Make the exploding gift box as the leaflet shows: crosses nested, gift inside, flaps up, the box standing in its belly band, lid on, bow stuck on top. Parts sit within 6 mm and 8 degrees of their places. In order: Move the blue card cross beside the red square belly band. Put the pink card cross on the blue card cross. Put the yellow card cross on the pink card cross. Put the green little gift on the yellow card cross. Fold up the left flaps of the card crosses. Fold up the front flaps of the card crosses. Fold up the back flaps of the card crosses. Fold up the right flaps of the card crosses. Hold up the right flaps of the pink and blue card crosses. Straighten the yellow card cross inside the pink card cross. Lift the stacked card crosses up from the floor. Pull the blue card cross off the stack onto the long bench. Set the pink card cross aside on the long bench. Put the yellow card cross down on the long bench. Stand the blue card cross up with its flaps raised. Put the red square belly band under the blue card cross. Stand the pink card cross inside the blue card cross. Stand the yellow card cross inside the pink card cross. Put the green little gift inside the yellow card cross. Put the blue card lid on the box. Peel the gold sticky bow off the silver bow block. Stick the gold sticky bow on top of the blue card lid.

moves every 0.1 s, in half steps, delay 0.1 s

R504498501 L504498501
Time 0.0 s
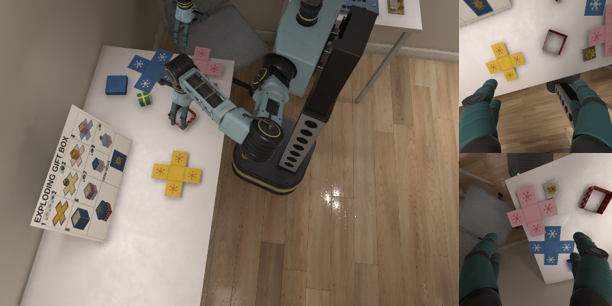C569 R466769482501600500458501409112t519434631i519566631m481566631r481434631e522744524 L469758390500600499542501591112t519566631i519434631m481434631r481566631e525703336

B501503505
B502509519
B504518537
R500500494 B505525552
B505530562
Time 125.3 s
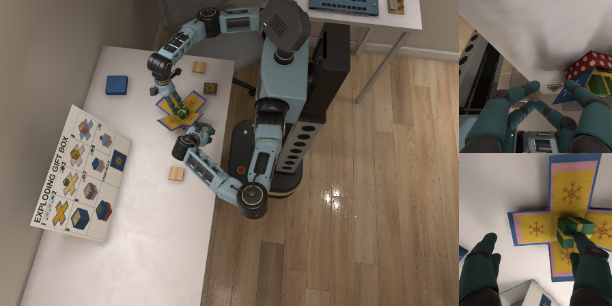C569 R441809427496600494575499433112t519433631i519566631m481566631r481434631e486770492 L482810394531570565409500542036t518551631i519499626m481494629r481506629e523755309

R498460506 L493494486
R499448509i500501500 L490494482
R502452516496494502500i500503499 L490494479
R504462519492486504500 L487492480
R507480526488478504500 L490492479
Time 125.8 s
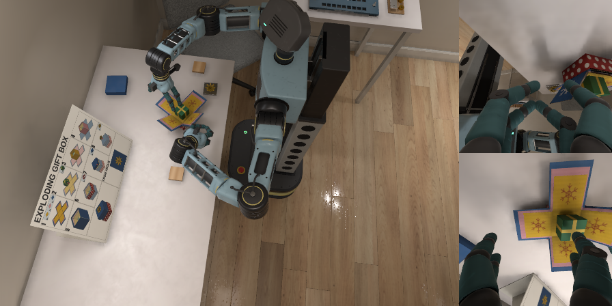C569 R441802428495600494575500434112t519433631i519564632m481566631r481434631e486767492 L480809391531569565409500542036t518551631i519499626m481494629r481506629e523755309

R509490530485472505500 L489492481
R511498531482470505500 L489490481
R512500532481468507500 L489488483
R512502532481468507500 L489484488
R512502532482466505500 L492482495
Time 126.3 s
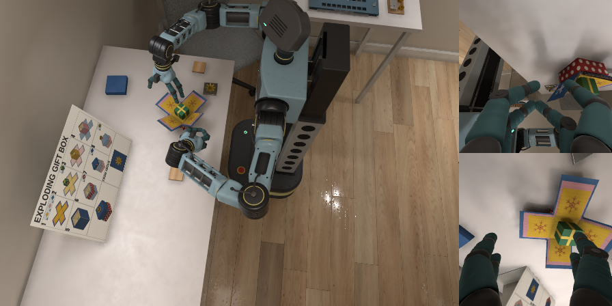C569 R442800433493598483586497449112t519433631i519566631m481566631r481434631e487770503 L477808387531569565409500542036t518551631i519499626m481494629r481506629e523755309

R512502532481466504500 L492480497
R512500532481466504500 L493476500
R512500532481468504500 L493474503
R512500532482468505500 L494472506
R511502531482468505500 L493474507
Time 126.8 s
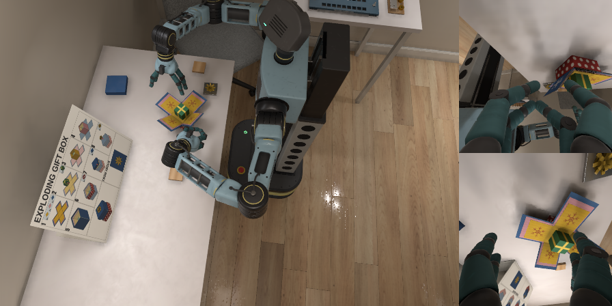C569 R444800439496595468596495472112t519433631i519566631m481566631r481434631e491776514 L474804386531570565409500542036t518551631i519499626m481494629r481506629e522754310

R511502531482468505500 L491472506
R511502531481468507500 L491474506
R512502532481468507500 L491472503
R511502534482468505500 L492474504
R510502533481468504500 L492474504
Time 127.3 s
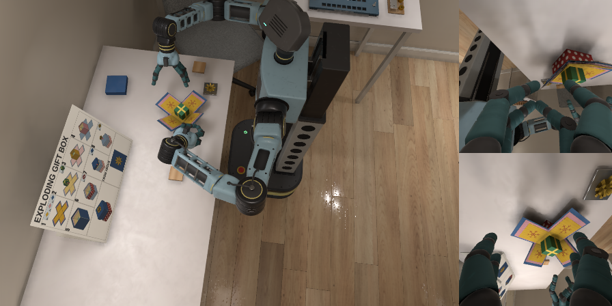C569 R446800445500590456600497495112t519433631i519566631m481566631r481434631e495780521 L472798387531570565409501542036t518551631i519499626m481494629r481506629e520748311

R509500530483470503500 L493476503
R510502525485474505500e514508519 L494480501
R508500520488480504500 L497484501
R507500514492486502500 L499488502
R504500508494492501500
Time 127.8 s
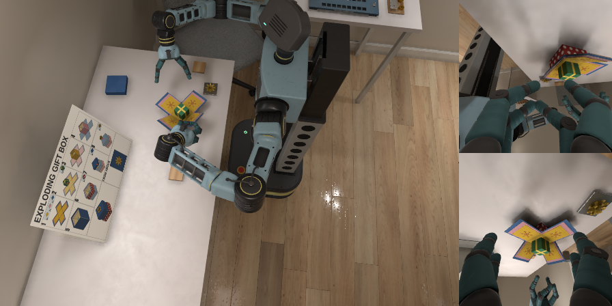C569 R448801450507584446599501515112t519433631i519566631m481566631r481434631e498783526 L470794387531570565409500542036t518551631i519499626m481494629r481506629e519745312

hold
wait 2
Rt500502500i500499499m500499499r500502499
Rt500507500i500493501m500493501r500506501
Rt500507500i500481505m500481505r500519505
Rt500509499i500481504m500481504r500519504
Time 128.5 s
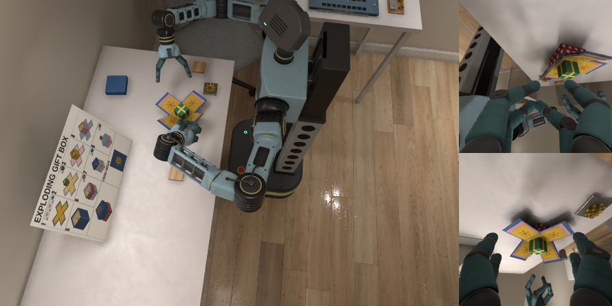C569 R448801451509583445598502519111t519436631i519564631m481564631r481436631e499784527 L470793387531570565409500542036t518551631i519499626m481494629r481506629e519744313

Rt500509499i500481503m500481503r500519503
Rt500507500i500481502m500481502r500519502
Ri500481500m500481500r500519500
Ri500481499m500481499r500519499
Ri500481498m500481498r500519498
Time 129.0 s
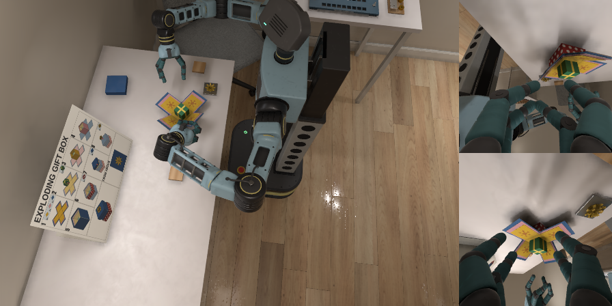C569 R448801451509583445598502519071t519448631i519536636m481536636r481463636e499784527 L470793387531570565409500542036t518551631i519499626m481494629r481506629e519744313

Ri500482497m500482497r500518497
Ri500482496m500482496r500518496
Ri500485495m500485495r500517495
Ri500488495m500489495r500513495
Ri500492495m500492495r500509495
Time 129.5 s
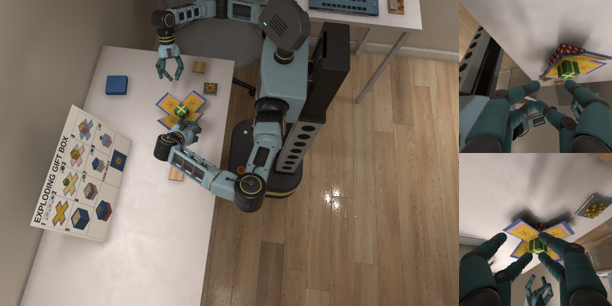C569 R448801451509583445598502519045t519449631i519510632m481510632r481490632e499784527 L470793387531570565409500542036t518551631i519499626m481494629r481506629e519744313

R502502504500498500500m500494496 L502500504497502501500t493478506i500490485m500496482r500504482
R501506503497496501500i500497498 L502502508495504504500t485455504i500488480m500494477r500506477
R498512503494494498500 L498504513488506507500t486453500i500490482m500494480
R497518505489492498500 L496506521482508512500t492469496
R497524505486490496500 L494508524478510515500t495490497m500498495
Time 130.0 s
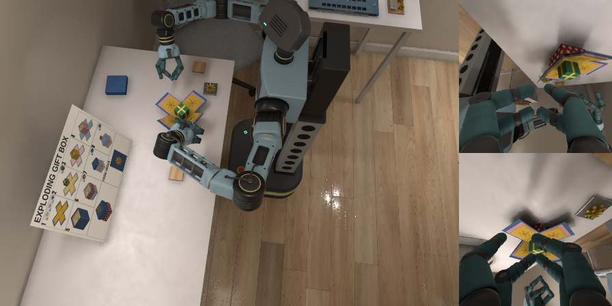C569 R448802451510582444598502520037t519449631i519502627m481506629r481494629e499784527 L470794388531572563410500544008t506514637i519490610m481490610r481510610e518742314

R497528508484488495500 L494510527476512515500t497495498i500499498m500499498r500501498
R496528507484488495500 L495510530476512515500
R496528507485488497500 L495512530475512517500
R496528507485488497500 L495514530475512517500
R496528507485488497500 L495512530475512517500
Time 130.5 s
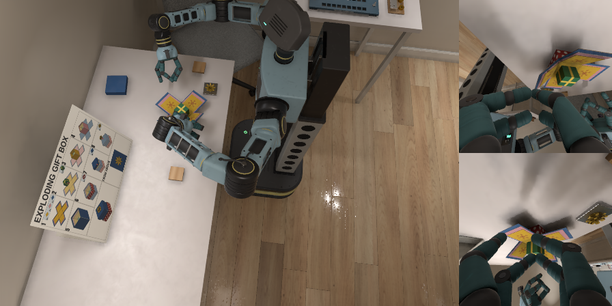C569 R447807452518576437596501528036t519449631i519501627m481506629r481494629e500788525 L468796393528584547414499551000t501500632i519488606m481488606r481512605e512731321

R494528506486486496500 L495512530476512515500
R495528504486488496500 L495512530476512515500
R498526499488490497500 L496512528477512516500e473470549
R504526493 L497514527476512518500e471480543
R506524487496496499500 L498520525480510516500e469496532
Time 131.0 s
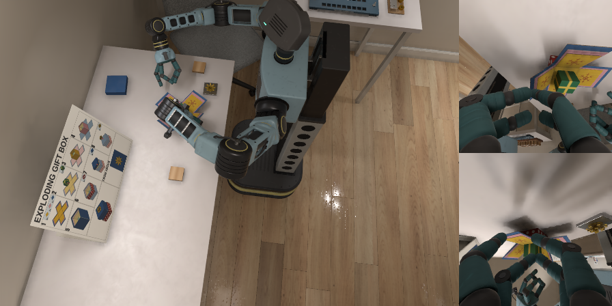C569 R446813452526568432593501536036t519449631i519501627m481506629r481494629e500791523 L466799399521593529419500559000t501499632i519488605m481488606r481512605e507722332

R508524484 L502530523486508510500e465510520
R509522482 L504536519e466524509
R509518482 L505538515e469532499
R507514486 L504534512
R506512487 L506528509e481522500
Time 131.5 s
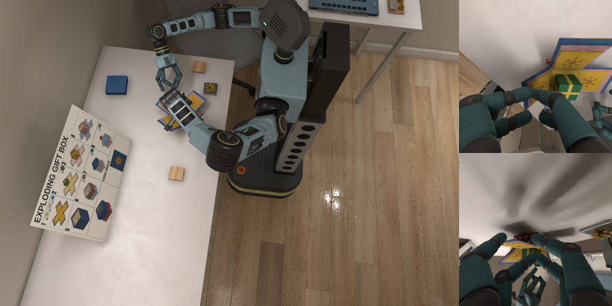C569 R447818449527567431592501538036t519449631i519501627m481506629r481494629e500794521 L466805403516597519422501563000t501499632i519488605m481488606r481512605e500723336

L506518506
hold
hold
L502500501
hold
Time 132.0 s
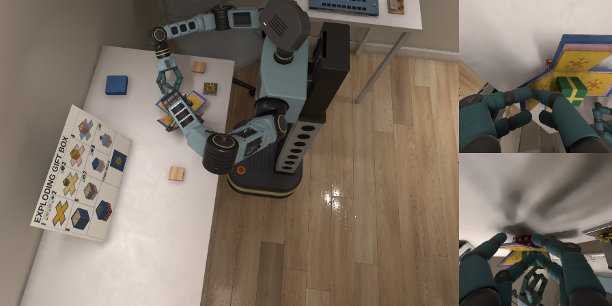C569 R447819448527567431592501538036t519449631i519501627m481506629r481494629e500795520 L466809404516597519422501563000t501499632i519488605m481488606r481512605e498726335

hold
L503490499
L503480499
L503474499
L502472501
L502470501
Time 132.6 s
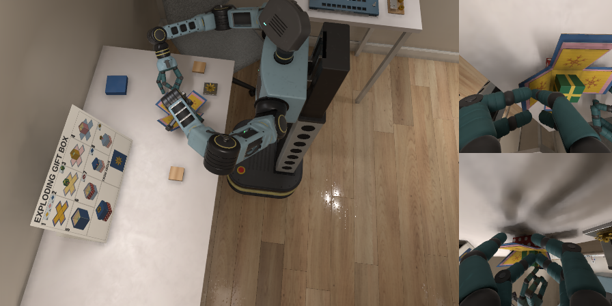C569 R447819448527567431593501538036t519449631i519501627m481506629r481494629e500795520 L466806404516597519422500563000t501499632i519488605m481488606r481512605e499725335

L503472502
L504480501
hold
hold
hold
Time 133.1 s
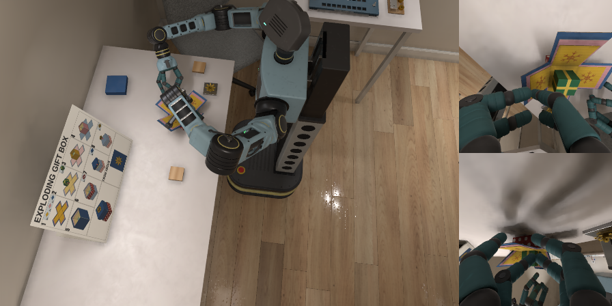C569 R447819448527567431593501538036t519449631i519501627m481506629r481494629e500795520 L466802404516597519422501563000t501499632i519488605m481488606r481512605e501724334

hold
Lt501504501i500498503m500498503r500502503
Lt505520505i500488515m500488515r500512515
Lt510541506i500468525m500468525r500532525
Lt513554499i500456522m500456522r500544522
Lt511542496i500462512m500462512r500538512
Lt507528493
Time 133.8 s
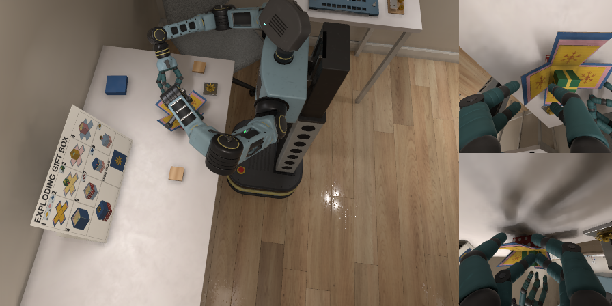C569 R447819448527567431593501538036t519449631i519501627m481506629r481494629e500795520 L466802404516597519422501563060t511538638i519462629m481462629r481538629e501724334

Lt504513495i500486499m500486499r500514499
hold
hold
L502504501r500502500
L502510501
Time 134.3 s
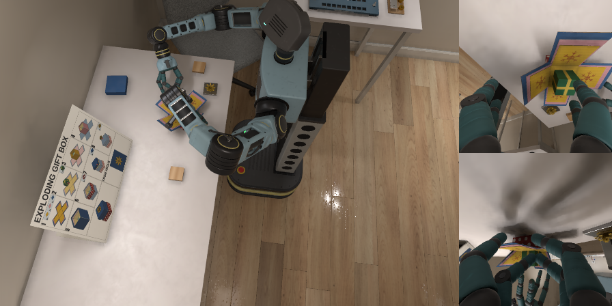C569 R447819448527567431593501538036t519449631i519501627m481506629r481494629e500795520 L466802404516597519422501563112t518565631i519435631m481435631r481565631e501724334

L502520501
L502526501
L503528499
L503526499
L503520499
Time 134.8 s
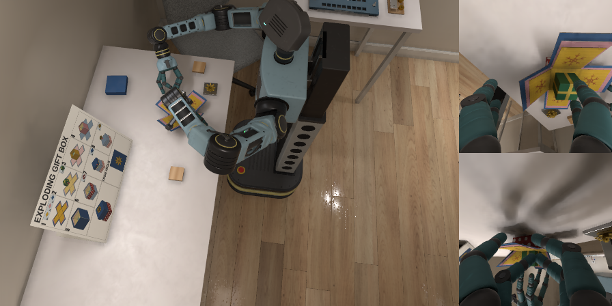C569 R447819448527567431593501538036t519449631i519501627m481506629r481494629e500795520 L466806404516597519422501563112t518566631i519434631m481434631r481566631e499725335

L502514501
L502508501
hold
hold
hold
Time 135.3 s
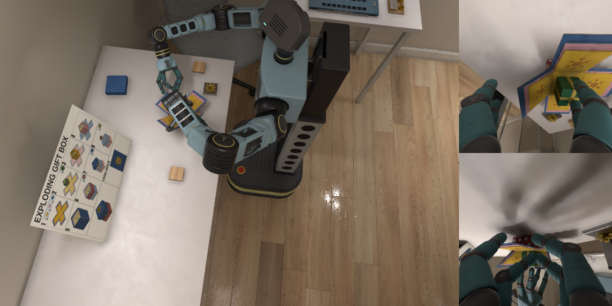C569 R447819448527567431593501538036t519449631i519501627m481506629r481494629e500795520 L466809404516597519422501563112t518566631i519434631m481434631r481566631e498726336

hold
L503500499
L503502499
L502504501
L502504501
L502504501
L503504499
L503504499
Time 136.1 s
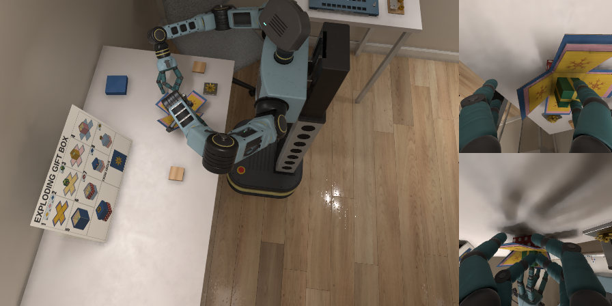C569 R447819448527567431593501538036t519449631i519501627m481506629r481494629e500795520 L466810404516597519422501563112t518566631i519434631m481434631r481566631e498726336

L503504499
L502506501
hold
hold
L500502500r500498501
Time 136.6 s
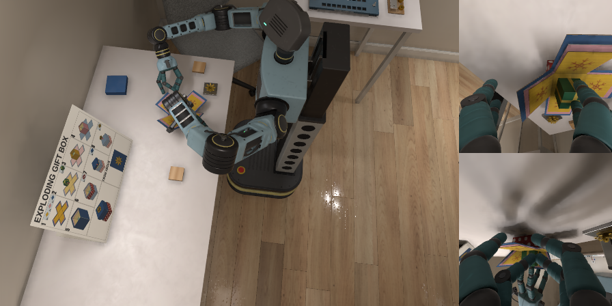C569 R448819448527567431593502538036t519449631i519501627m481506629r481494629e500795520 L467811404516597520422500563112t518566631i519434631m481434631r481567630e498726336

hold
hold
Lr500497501
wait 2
R503502495
R505506492
R508514484 L503504499
R509518479 Lr500497501
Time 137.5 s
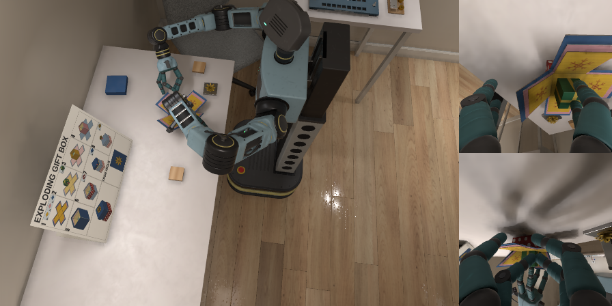C569 R448820447527567431593501538036t519449631i519501627m481506629r481494629e500795520 L466811404516597520422500563112t518566631i519434631m481434631r481567631e498726335

R511518476 Lr500497502
R513514477
R511502483 L502502501
R508488488 Lr500496502
R503476495
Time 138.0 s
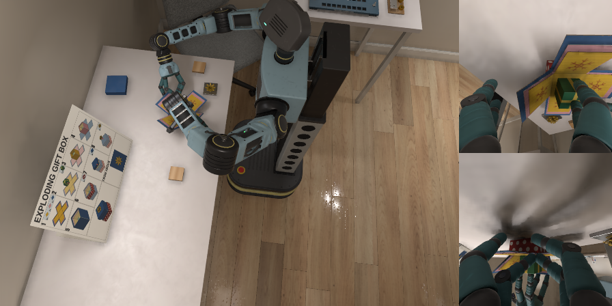C569 R450823443527567431592502538036t519449631i519501627m481506629r481494629e501797519 L466811404515597520422499563112t518566631i519434631m481434631r481567631e498726335

R502470497
R502466497 Lr500496501
R503464495e492482502
R505464492t500499500 Lr500496501
R505466492
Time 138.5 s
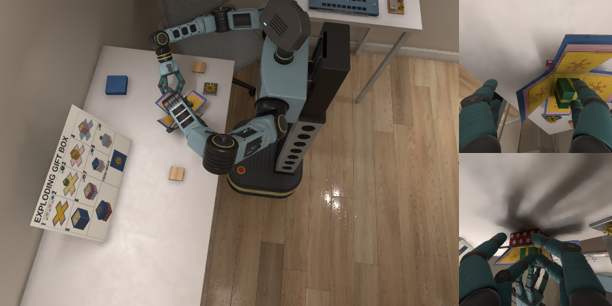C569 R450817442527567431593502538036t519449631i519501627m481506629r481494629e500795519 L466811404515597520422499563112t518566631i519434631m481434631r481566631e498726335

R509468489
R512468489 Lr500496502
R515470488 L503504499
R517472489t499500499 Lr500495502
R517472485
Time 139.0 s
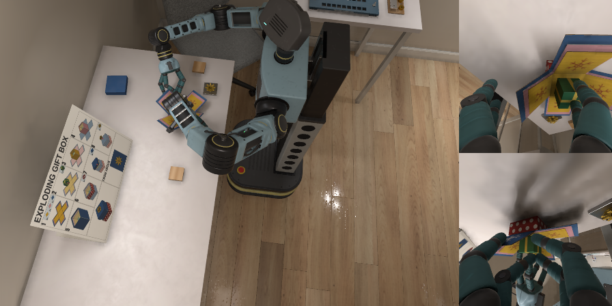C569 R452811439527567431593502538037t519448631i519501627m481506629r481494629e499793519 L466811404515597520422499563112t518566631i519434631m481434631r481567631e498726335

R518474483t500501499 L503502499
R519476482
R522478481t501501501
R522480481 L503504499
R523482479t500499502
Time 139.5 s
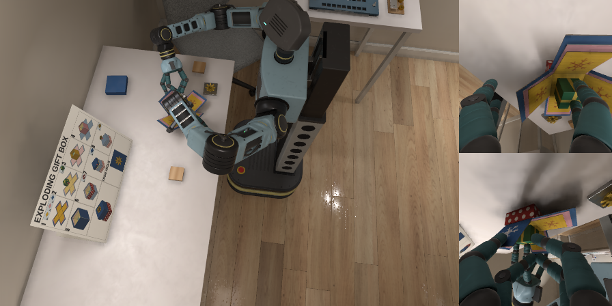C569 R455806436527567431593501538036t519449630i519501627m481506629r481494629e498792519 L466811404515597520422499563112t518566631i519434631m481434631r481566631e498726335

R524484478
R525486476t499498501 L503502499
R524490478t499499500
R520494480t499500499 L503504499r500494502
R517496485t499501498
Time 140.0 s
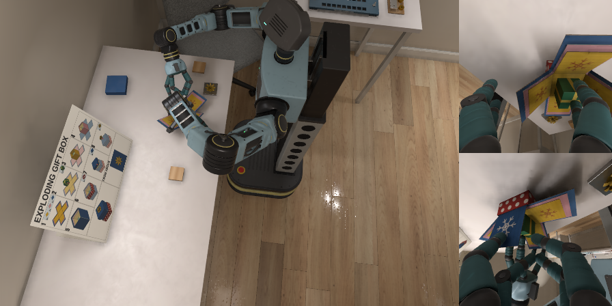C569 R460803431527567431593502538038t518447632i519501627m481506629r481494629e498792518 L466811404515597520422499563112t518566631i519434631m481434631r481567631e498726335

R512498489t500502497
R509498494t500503497 L503502499
Rt501503498
Rt501502501
Rt502500503 L503504499
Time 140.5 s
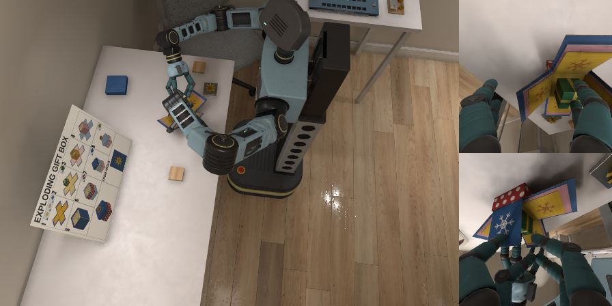C569 R462802429527567431593502538035t518450629i519501627m481506629r481494629e498793518 L466811404515597520422499563112t518566631i519434631m481434631r481566631e498726335

Rt501500505
Rt501501505 Lr500494502
Rt499498503 L503502499
Rt498497501
Rt497497498 L503504499
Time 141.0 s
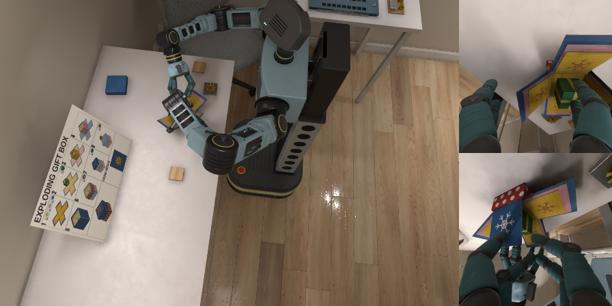C569 R462802429527567431593502538036t520449634i519501627m481506629r481494629e498793518 L466811404515597520422499563112t518566631i519434631m481434631r481566631e498726335

R497500505
R491500511t498499499 L503504499
R480502520t499499500 L503502499
R472506527t499498500
R467514531t499498499
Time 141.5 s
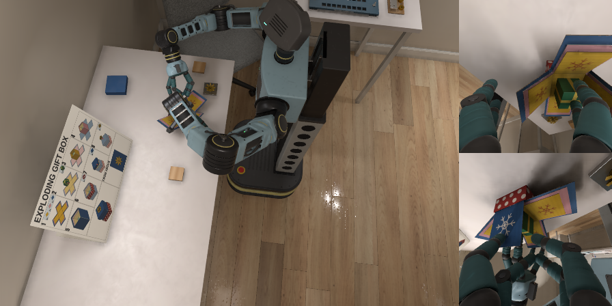C569 R460803431527567431593502538039t517446633i519501627m481506629r481494629e498793518 L466811404515597520422499563112t518566631i519434631m481434631r481566631e498726335

R466520530t499499499 L503504499r500493503
R468528527
R471530526
R476526530
R481516536 L503502499
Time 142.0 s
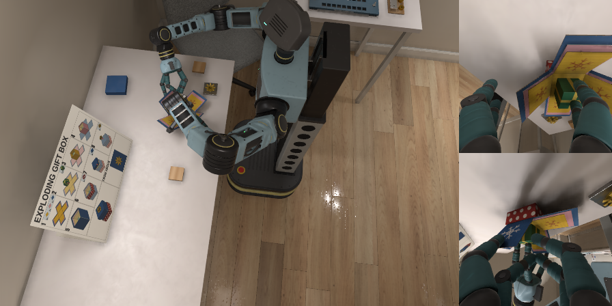C569 R453807436528566431592501538041t515444632i519501627m481506629r481494629e498792518 L466811404515597520422499563112t518566631i519434631m481434631r481566631e498726335

R487504542e502490518
R491494547
R493486548 L503504499
R494482549
R500484540500508500500 L503504499
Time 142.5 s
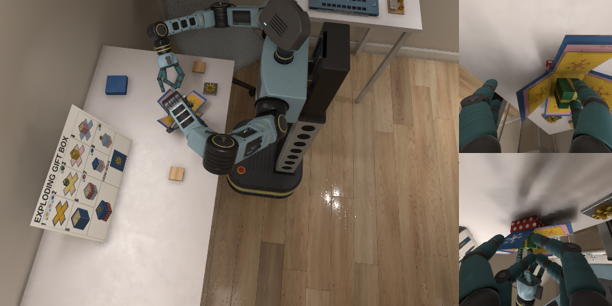C569 R450808445527567431593502538041t515444632i519501627m481506629r481494629e499791521 L466811404515597520422499563112t518566631i519434631m481434631r481566631e498726335

R507488533500518500500
R513494523500528500500
R518498519500532500500
R522498514500536500500
R523498513498536499500
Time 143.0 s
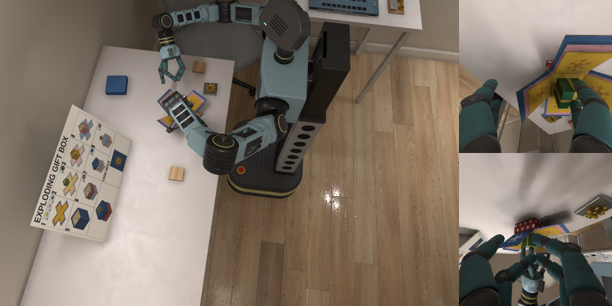C569 R451806451518567428597502526041t515444632i519501627m481506629r481494629e504792529 L466811404515597520422499563112t518566631i519434631m481434631r481566631e498726335

R521498511498538499500
R523498513498538499500
R523500513500538500500
R523498513500538500500 Lr500494502
R521498511498536499500
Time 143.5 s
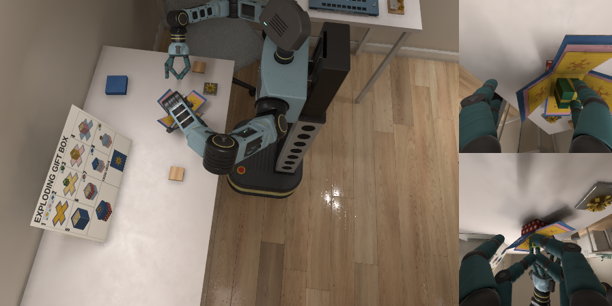C569 R455806454498567426600502498041t515444632i519501627m481506629r481494629e514794538 L466811404515597520422499563112t518566631i519434631m481434631r481566631e498726335

R521500511498536499500e544490539
R521500511497538501500
R521498511499538502500
R522498510500538500500
R522496510500536500500
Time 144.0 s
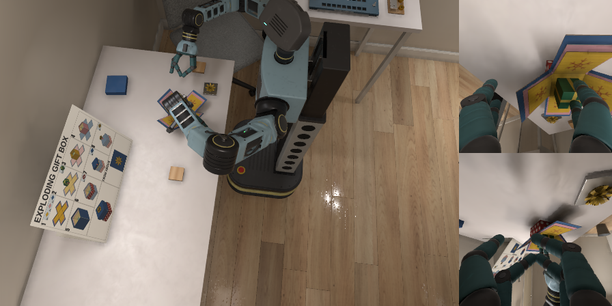C569 R458806457477566429596502471041t515444632i519501627m481506629r481494629e524793546 L466811404515597520422499563112t518566631i519434631m481434631r481566631e498726335

R521498509498538499500
R521498509498536499500
R522498507500534500500
R520498506500530500500
R516498505499524502500
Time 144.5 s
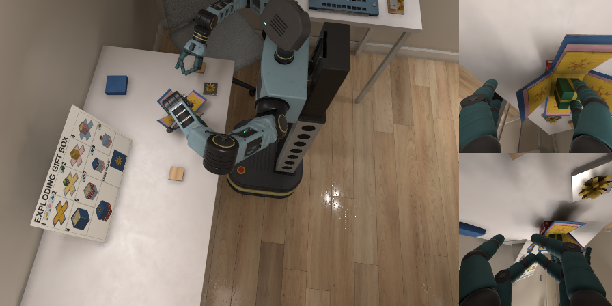C569 R462805459460566437585501447041t515444632i519501627m481506629r481494629e531790551 L466811404515597520422499563112t518566631i519434631m481434631r481566631e498726335

R511498505500518500500
R506498502500512500500
R504498501500506500500
hold
hold
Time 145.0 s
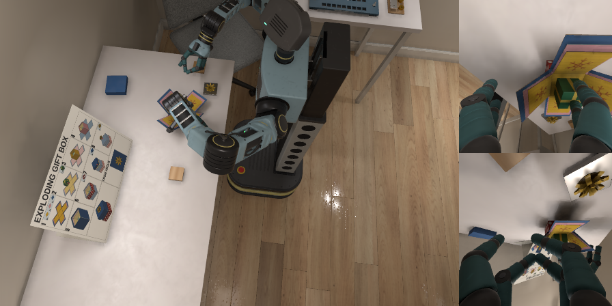C569 R464805460452566442577502437041t515444632i519501627m481506629r481494629e533790552 L466811404515597520422499563112t518566631i519434631m481434631r481566631e498726335

R500500500t502501500i500507504
Rt503519500i500512503
Rt503533500i500515504
Rt501530500i500518505 Lr500494501
Rt500524499i500518504
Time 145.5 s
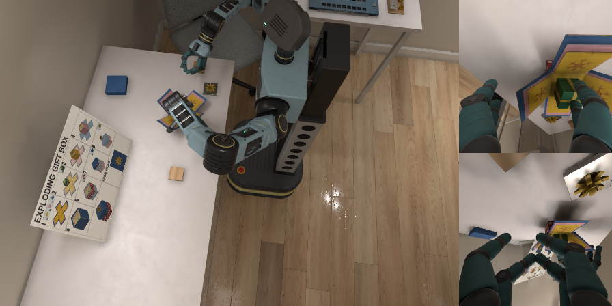C569 R464805460451566442577502437033t518461633i519511630m481506629r481494629e533790552 L466811404515597520422499563112t518566631i519434631m481434631r481566631e498726335

Rt500521497i500518503
Rt500519497i500515501 L503502499
Rt500513497i500514500 Lr500495502
Ri500513499 L503504499
Ri500512498 Lr500495503
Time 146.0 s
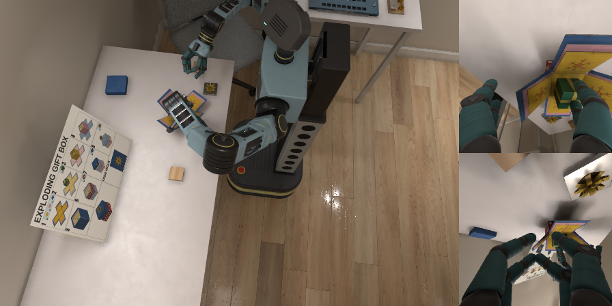C569 R464805460451566442577502437023t518495629i519535634m481506629r481494629e533790552 L466811404515597520422499563112t518566631i519434631m481434631r481566630e498726336

Ri500512498
Ri500510498
Ri500506498
hold
L503502499
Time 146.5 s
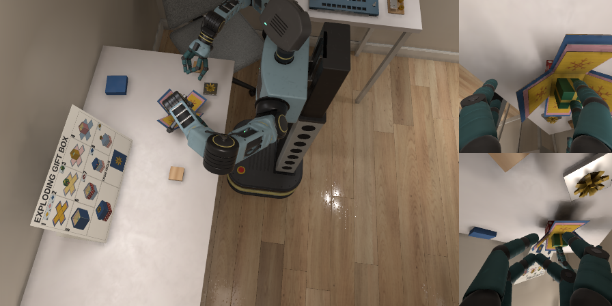C569 R464805460451566442577502437037t518498629i519550632m481506629r481494629e533790552 L466811404515597520422499563112t518566631i519434631m481434631r481566631e498726335

hold
R501500498 L503504499
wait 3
R502506497
R504514493
R509524489
R512532486
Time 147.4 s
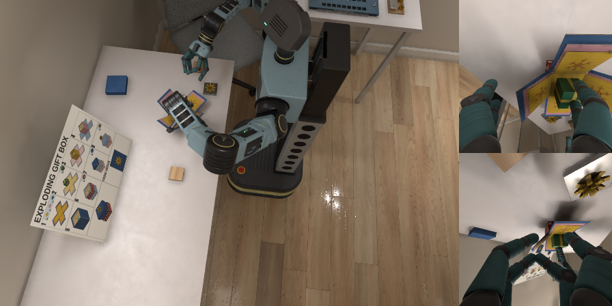C569 R464806460451566442577502437037t518498629i519551631m481506629r481494629e533790552 L466811404515597520422499563112t518566631i519434631m481434631r481566631e498726335

R513538484 L503502499
R510538485
R505538482 L503504499
R498536482
R492532480
